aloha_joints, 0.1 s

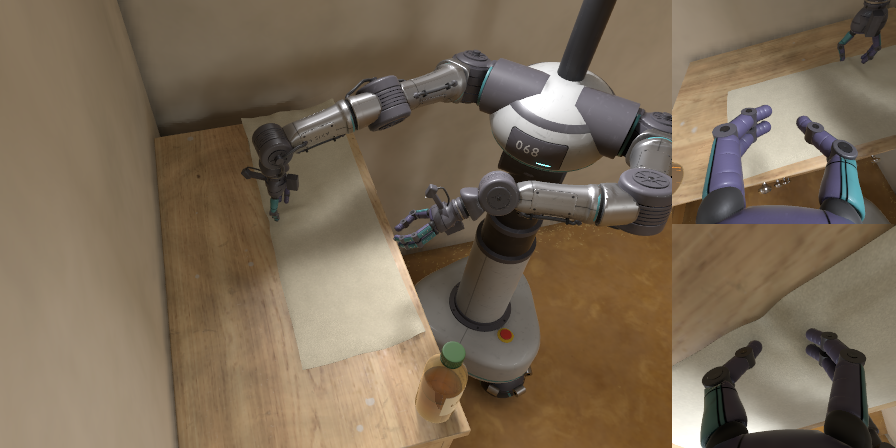R joints 107 17 -43 32 -144 81 -57, 422 -396 907, -1 -1 -100, -94 -33 1, 36, tips 0 -24 96, 8 23 97, -8 23 97. L joints 106 8 82 81 75 32 -67, 437 -128 1019, 52 -69 -50, -85 -49 -21, 20, tips 0 16 96, 8 -15 97, -8 -16 96. Torso joints 266. Camera 1003 78 1790, -54 -32 -78, -51 86 0
[1.847, 0.139, 1.427, 1.412, 1.310, 0.560, -1.175, 0.24, 0.000, 0.016, 0.096, 0.008, -0.015, 0.097, -0.008, -0.016, 0.096, 1.868, 0.304, -0.750, 0.558, -2.517, 1.410, -0.990, 0.43, 0.000, -0.024, 0.096, 0.008, 0.023, 0.097, -0.008, 0.023, 0.097, 0.266]

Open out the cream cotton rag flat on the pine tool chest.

[1.847, 0.139, 1.427, 1.412, 1.310, 0.560, -1.175, 0.24, 0.000, 0.015, 0.096, 0.008, -0.015, 0.097, -0.008, -0.016, 0.097, 1.872, 0.310, -0.738, 0.561, -2.531, 1.404, -1.149, 0.43, 0.000, -0.024, 0.096, 0.008, 0.024, 0.097, -0.008, 0.024, 0.097, 0.266]
